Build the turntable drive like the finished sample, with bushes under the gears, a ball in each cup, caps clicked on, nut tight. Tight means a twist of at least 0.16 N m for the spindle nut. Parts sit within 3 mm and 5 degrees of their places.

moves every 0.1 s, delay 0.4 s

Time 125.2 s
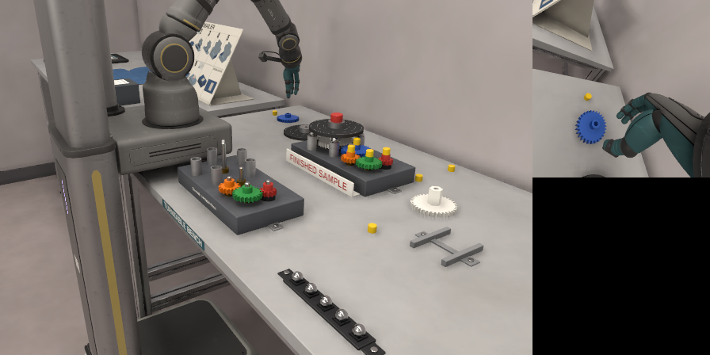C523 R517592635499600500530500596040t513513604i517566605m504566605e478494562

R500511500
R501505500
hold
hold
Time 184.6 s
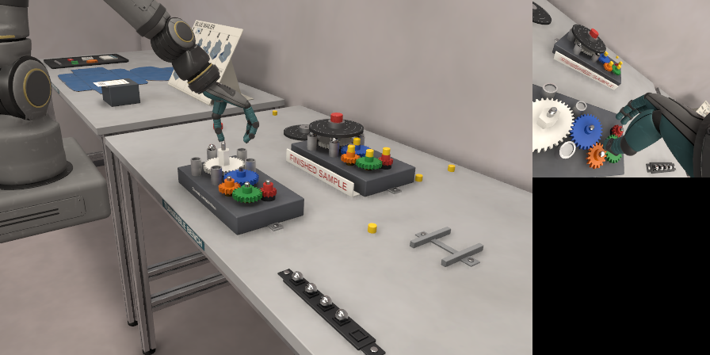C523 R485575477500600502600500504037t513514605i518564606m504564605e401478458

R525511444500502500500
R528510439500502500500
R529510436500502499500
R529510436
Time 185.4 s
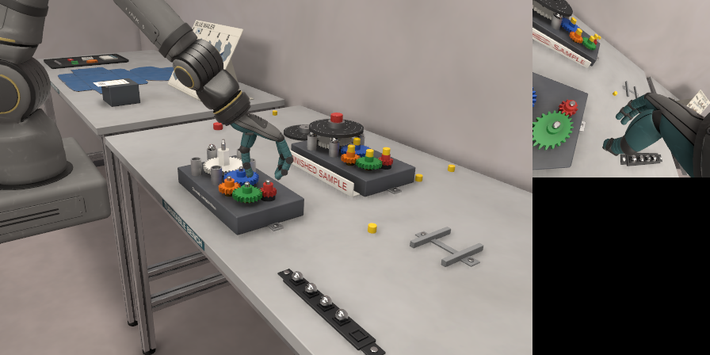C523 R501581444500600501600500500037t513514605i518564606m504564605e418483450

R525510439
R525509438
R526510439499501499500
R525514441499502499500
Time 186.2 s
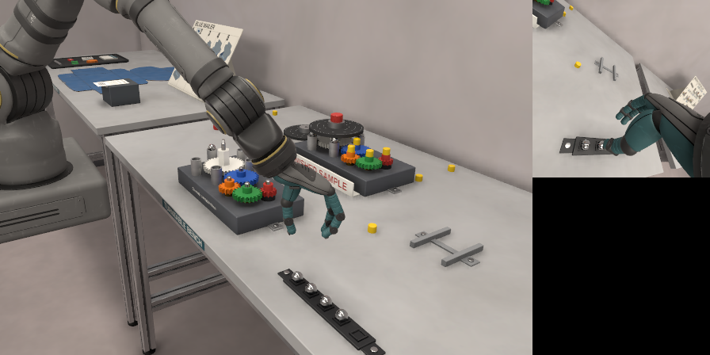C523 R518588405500600501600500498037t513514605i518564606m504564605e436499434

R509532487
R505527493
R503520497
R502513498
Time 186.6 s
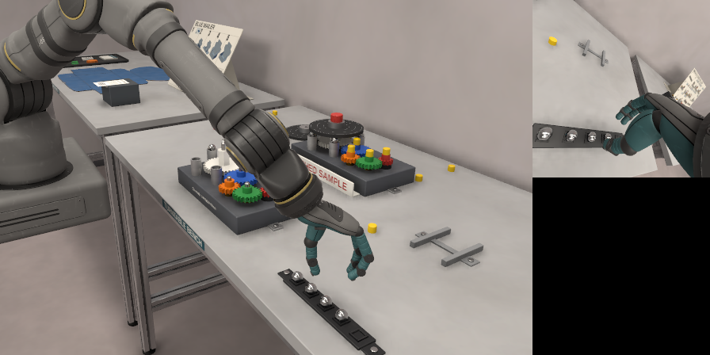C523 R524596391500600501600500497037t513514605i518564606m504564605e443512427

R501507499500500500500
hold
hold
hold
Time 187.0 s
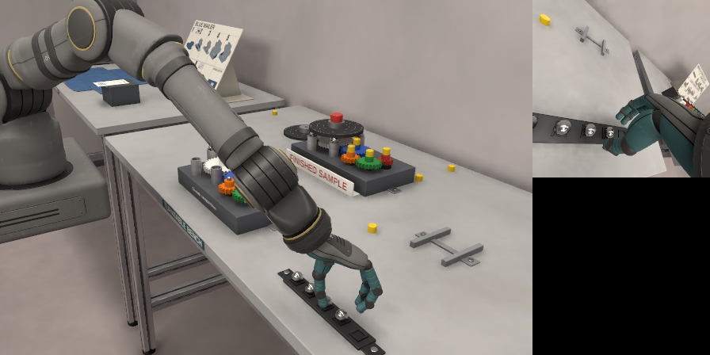C523 R526605388500600501600500497037t513514605i518564606m504564605e445518424

hold
hold
hold
R500499501
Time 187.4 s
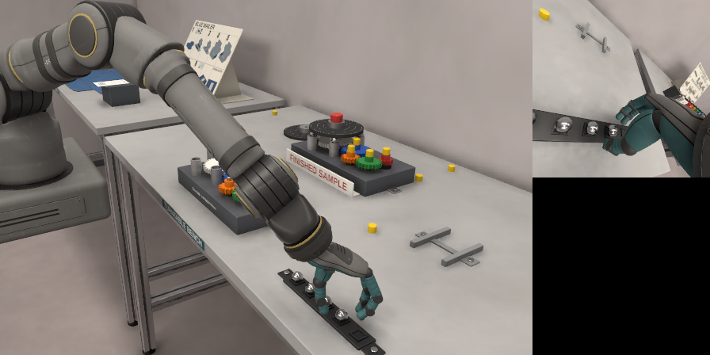C523 R526606388500600501600500497037t513514605i518564606m504564605e445518424

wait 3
R499501501
R499503500
R499505500
R499506500
R499505501
R500504501
hold
R500501500
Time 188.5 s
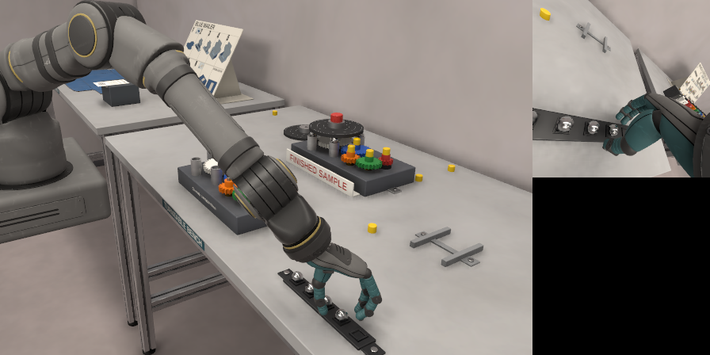C523 R526607388500600501600500497037t513514605i518564606m504564605e445519424

R500500500
hold
hold
R501500501
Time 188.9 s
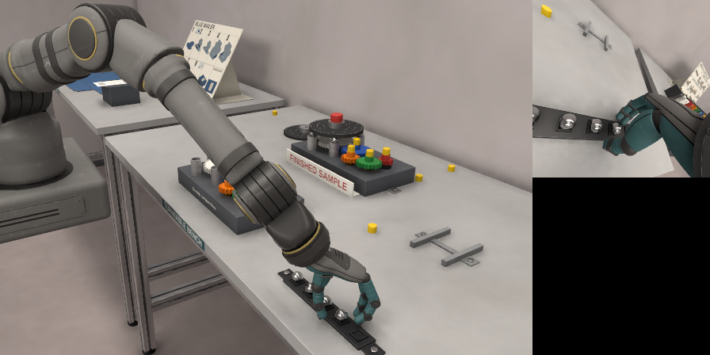C523 R526608388500600501600500497037t513514605i518564606m504564605e445519423

R501500502
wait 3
R501498501
R501497500
hold
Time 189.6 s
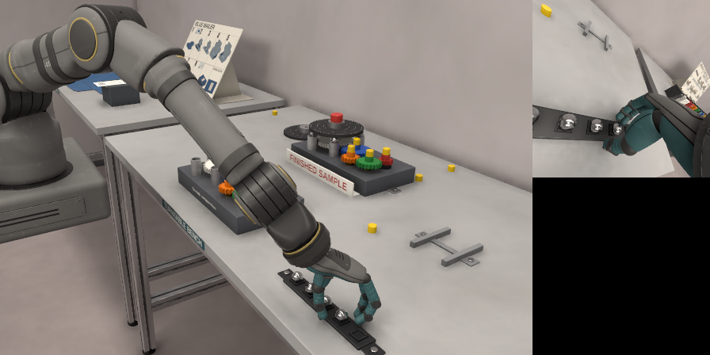C523 R526608389500600501600500497037t513514605i518564606m504564605e445519423

hold
hold
hold
Rt500507500i500493500m500495500
hold
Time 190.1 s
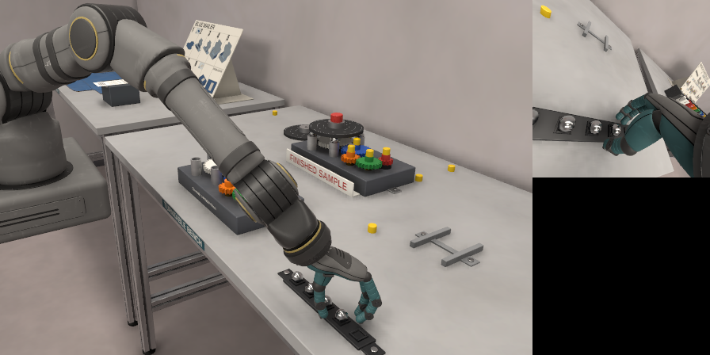C523 R526608388500600501600500497037t513514605i518564606m504564605e445519424

Rt500507500i500493500m500495500
Rt500506500i500492500m500495500
Rt499506500i500493500m499495500
Rt499505500i500492500m499495500
Rt500506499i500492499m500495499
Rt500501499i500497499m500495500
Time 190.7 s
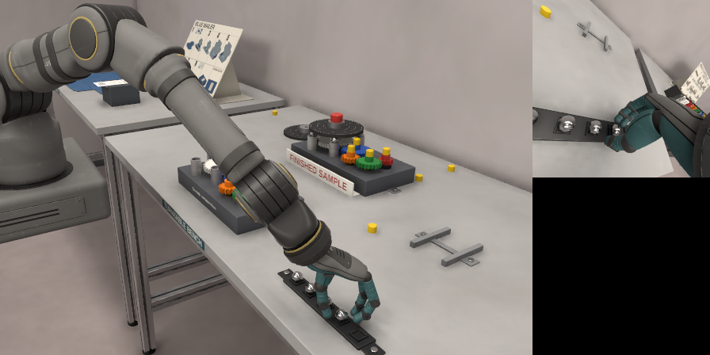C523 R526608388500600501600500497024t513521605i518557606m504559605e445519424

Rm500495500
Rm500495500
Rt500502500i500497499m500500499
Rt501507498i500494498m500500499
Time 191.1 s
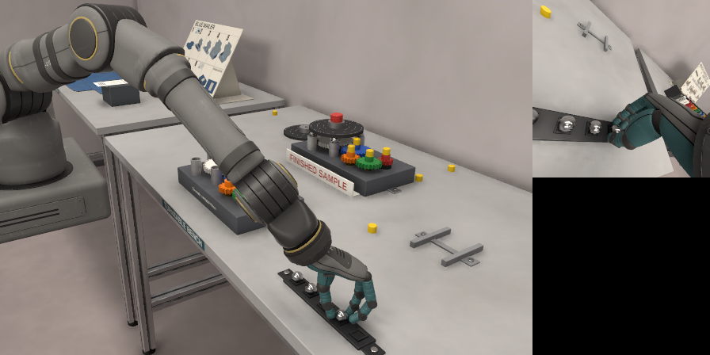C523 R526608388500600501600500497014t512525605i518550607m503553605e445519424

Rt501511498i500492498m500499499
Rt501510497
Ri499493498
R500495500m500497499
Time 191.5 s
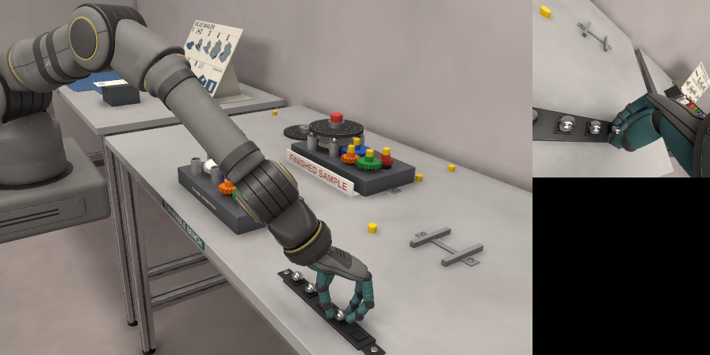C523 R526608388500600501600500497013t512524605i518550606m503550605e445519424

R500490500t501508498
R500482501
R500475503
R500465504
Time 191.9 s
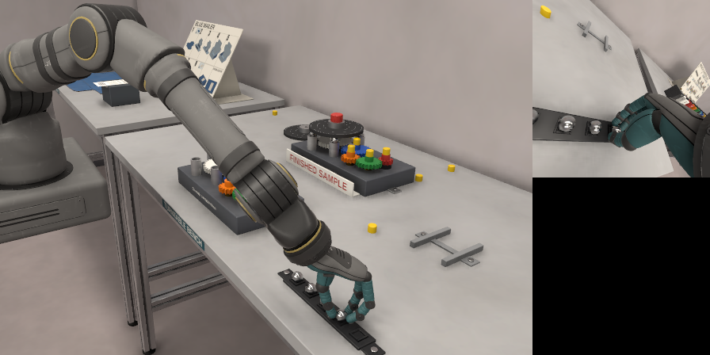C523 R526608388500600501600500497011t512526604i518549606m503551605e445519424

R500456505
R497451512
R493450521500499500500
R488457533t501510497i499493497
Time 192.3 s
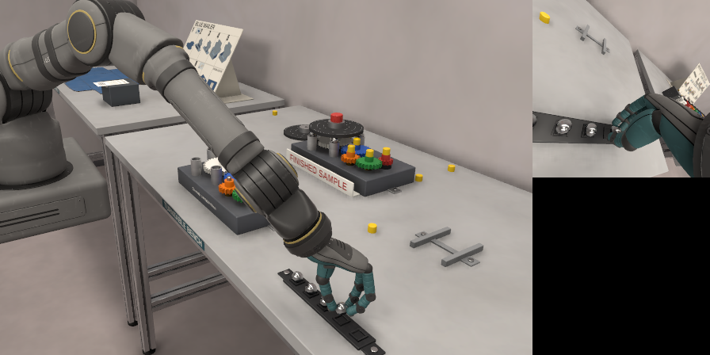C523 R526602389500600501600500497011t512525604i518549606m503550605e444515425

R485468545500498500500i499492497
R483480553
R482489558500497501500
R481493561
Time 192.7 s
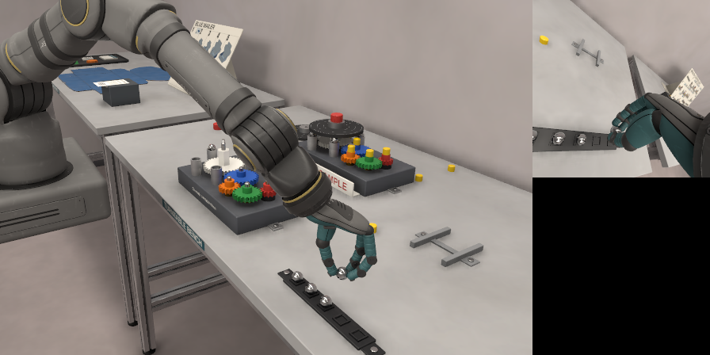C523 R525588393501600501600499497011t512526604i518549606m503550605e440504431

R480494563500497501500
R479494563500497500500
R479494564500497500500
R480494563501497501500
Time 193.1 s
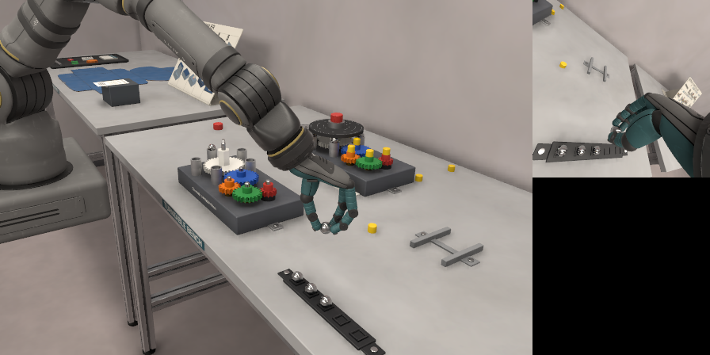C523 R520581409501600500600499499011t512526604i518549606m503550605e433494439

R480494563501497501500
R480494563501497501500
R480494564500496500500
R481493564500496500500
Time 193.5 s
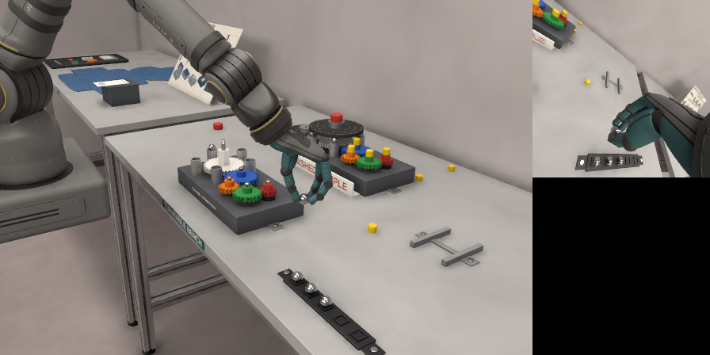C523 R513579429501600500600499502011t512526604i518549606m503550605e425487447

R482492564
R482493564500497501500
R481494564500497501500
R480495563500497500500
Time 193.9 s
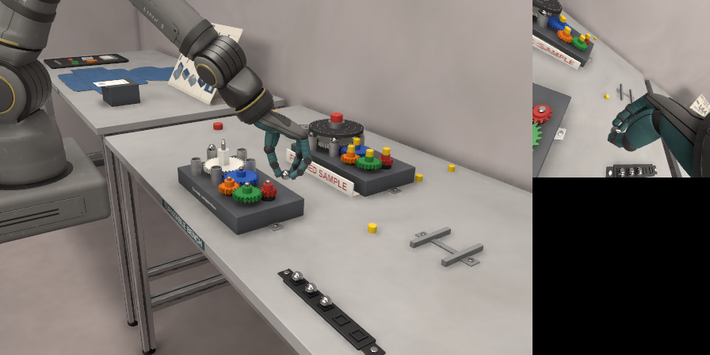C523 R506577449501600501600499505011t512526604i518549606m503550605e417483454

R479494563501497500500
R480495563501497500500
R481497563e482502529
R481499563500498501500
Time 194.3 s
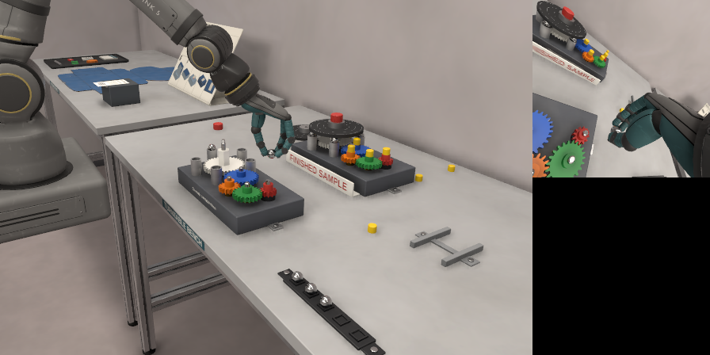C523 R500575468500600500600500509011t512526604i518549606m503550605e411481462

R481500563500498500500
R482506561500498500500
R484513557500498500500
R487523547
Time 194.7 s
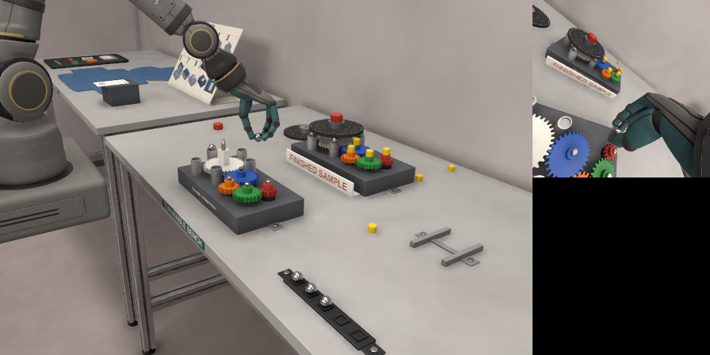C523 R494574488500600501599500512011t512526604i518549606m503550605e405481470

R490529536
R493531524
R495529515
R497522508
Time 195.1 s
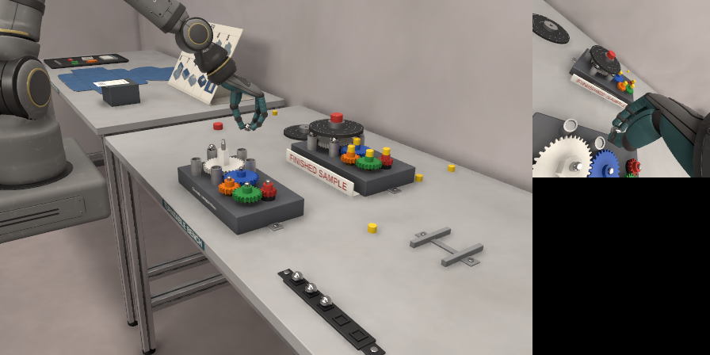C523 R488576507500600501599500513011t512526604i518549606m503550605e401484481

R498516504
R499508502
hold
hold
